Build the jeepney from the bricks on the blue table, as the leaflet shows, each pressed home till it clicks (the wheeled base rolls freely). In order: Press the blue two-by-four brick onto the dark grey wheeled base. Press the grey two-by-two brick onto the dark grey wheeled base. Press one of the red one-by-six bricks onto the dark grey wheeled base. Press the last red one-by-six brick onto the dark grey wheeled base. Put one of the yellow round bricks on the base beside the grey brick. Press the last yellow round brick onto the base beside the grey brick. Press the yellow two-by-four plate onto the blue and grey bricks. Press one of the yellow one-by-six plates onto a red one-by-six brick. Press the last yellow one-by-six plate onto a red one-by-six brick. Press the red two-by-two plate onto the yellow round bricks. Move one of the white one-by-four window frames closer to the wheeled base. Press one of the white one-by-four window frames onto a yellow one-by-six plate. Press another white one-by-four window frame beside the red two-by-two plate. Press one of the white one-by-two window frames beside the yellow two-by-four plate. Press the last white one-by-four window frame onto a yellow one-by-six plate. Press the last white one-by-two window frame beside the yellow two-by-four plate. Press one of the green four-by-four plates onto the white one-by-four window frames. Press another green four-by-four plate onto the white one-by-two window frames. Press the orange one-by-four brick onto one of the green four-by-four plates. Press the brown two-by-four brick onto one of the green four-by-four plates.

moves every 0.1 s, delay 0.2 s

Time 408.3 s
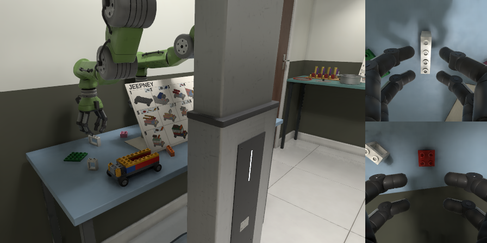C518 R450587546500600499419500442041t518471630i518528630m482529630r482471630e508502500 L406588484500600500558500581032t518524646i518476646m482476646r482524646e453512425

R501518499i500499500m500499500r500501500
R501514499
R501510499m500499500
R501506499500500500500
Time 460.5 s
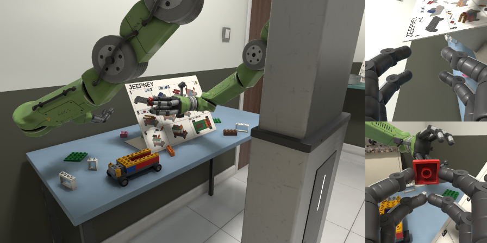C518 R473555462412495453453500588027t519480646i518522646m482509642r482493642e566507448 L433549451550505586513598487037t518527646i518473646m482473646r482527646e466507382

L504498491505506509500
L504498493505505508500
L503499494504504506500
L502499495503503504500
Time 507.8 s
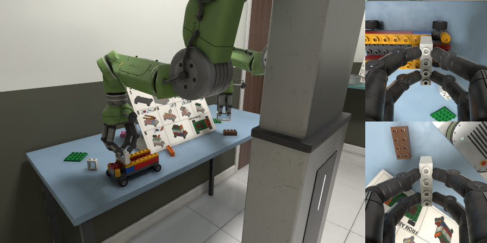C518 R548571502501600500494501400010t519488646i518513646m482513646r482488646e576509430 L453578417500600500425500434009t518512645i518487645m482487646r482513646e510513365

hold
hold
L501501500
hold
hold
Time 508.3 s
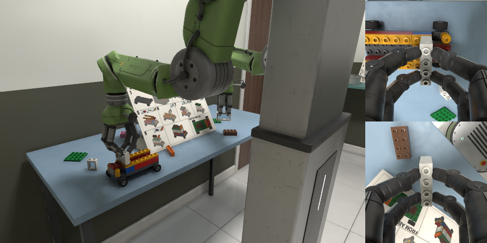C518 R548571502501600500494501400010t519488646i518513646m482513646r482488646e576509430 L453578417500600500425500434009t518512645i518487645m482487646r482513646e510513365

hold
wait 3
L500500499
L500499499
L500498500
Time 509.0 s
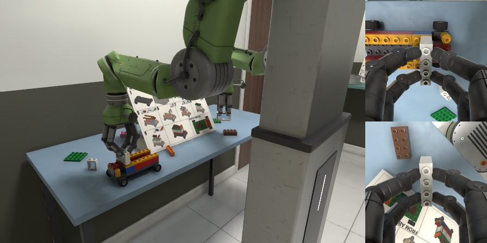C518 R548571502501600500494501400010t519488646i518513646m482513646r482488646e576509430 L453578417500600500425500434009t518512645i518487645m482487646r482513646e510513365

L500497500
hold
L499499499
hold
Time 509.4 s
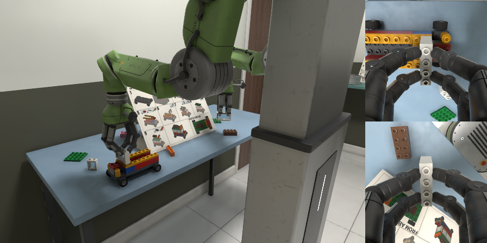C518 R548571502501600500494501400010t519488646i518513646m482513646r482488646e576509430 L453578417500600500425500434009t518512645i518487645m482487646r482513646e510513365

L500500499
L501501499
hold
L500501500
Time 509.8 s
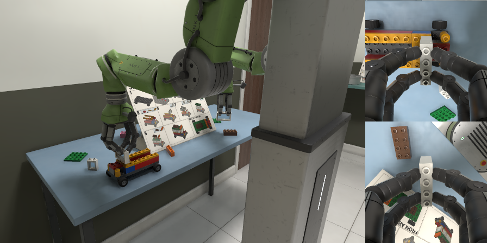C518 R548571502501600500494501400010t519488646i518513646m482513646r482488646e576509430 L453578417500600500425500434009t518512645i518487645m482487646r482513646e510513365

L500502500
hold
L500501500
hold
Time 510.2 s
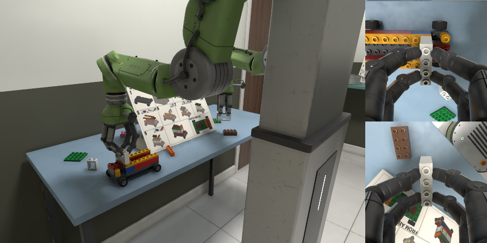C518 R548571502501600500494501400010t519488646i518513646m482513646r482488646e576509430 L453578417500600500425500434009t518512645i518487645m482487646r482513646e510513365

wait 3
L500501500
L500502499
hold
L500503499
